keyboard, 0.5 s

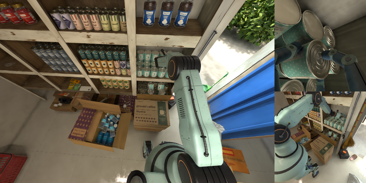R 336 577 735, 65 37 66, 75 -46 -48, 55, tips 0 -49 146, 10 6 145, -39 23 146. Base. Camera 1079, 0 85 52, 100 0 0

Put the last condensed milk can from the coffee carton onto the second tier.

> f5 x15
